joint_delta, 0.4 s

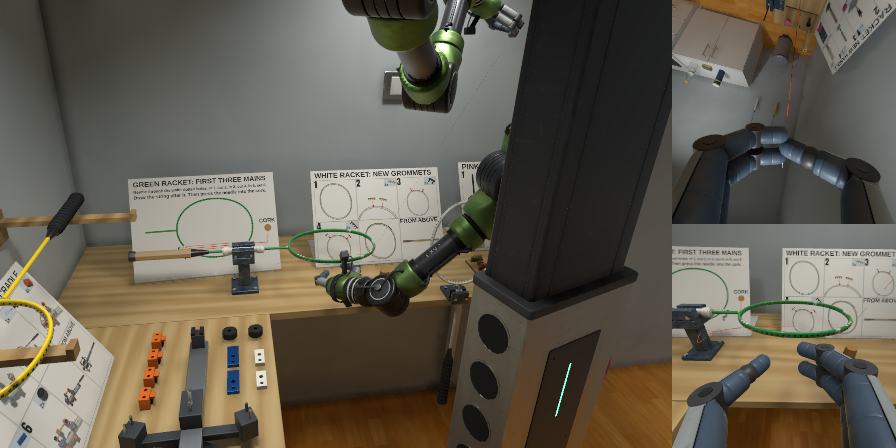R joints -71 11 38 -109 -49 -133, 417 99 910, 92 -30 -24, -28 -95 10, 29, tips 0 -24 145, 12 22 146, -12 22 146. L joints -52 52 84 10 -77 -114, 449 -434 1475, -29 -79 -54, 96 -25 -14, 0, tips 0 5 128, 12 -5 130, -12 -4 130. Torso joints 845. Base. Camera -555 660 1561, 79 -45 -42, -49 -87 3

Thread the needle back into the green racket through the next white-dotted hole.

R500500500500500500499t500500500i500500500m500500500 L500501500500500500500t500498499i500502499m500502499 B500500500
